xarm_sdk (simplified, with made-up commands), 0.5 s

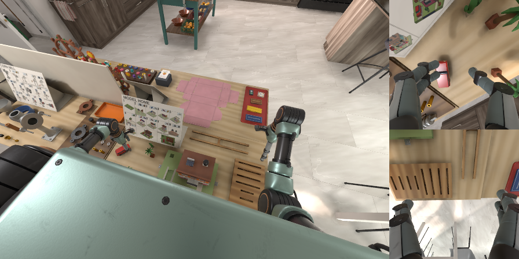R 505 -222 243, 0 0 -100, 100 4 0, 126, tips 0 -86 139, 12 84 140, -12 85 140. L 337 528 91, 0 0 -100, -70 -72 0, 55, tips 0 36 145, 12 -36 146, -12 -35 146. Base. Camera 117 22 888, 49 15 -86, 30 -96 0
right.set_servo_cartesian([505.2, -221.6, 243.3, -179.7, 0.0, 92.4])
right.set_gripper_position(850)
right.move_thumb(0.0, -86.0, 138.8)
right.move_index(11.5, 84.3, 140.3)
right.move_middle(-11.5, 85.3, 140.1)
left.set_servo_cartesian([336.9, 527.9, 90.9, 180.0, -0.4, -44.0])
left.set_gripper_position(370)
left.move_thumb(0.0, 36.5, 145.2)
left.move_index(11.5, -35.9, 146.5)
left.move_middle(-11.5, -35.2, 146.0)
base.move(0.0, 0.0, 0.0)

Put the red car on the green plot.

right.set_servo_cartesian([505.4, -221.8, 243.1, -179.8, -0.1, 92.4])
right.move_thumb(0.0, -86.5, 138.5)
right.move_index(11.5, 84.4, 140.2)
right.move_middle(-11.5, 84.3, 140.1)
left.set_servo_cartesian([315.8, 591.2, 64.0, 180.0, 0.2, -36.6])
left.set_gripper_position(373)
left.move_thumb(0.0, 36.4, 145.1)
left.move_index(11.5, -36.7, 146.4)
left.move_middle(-11.5, -35.2, 145.9)
base.move(0.0, 0.1, 0.0)
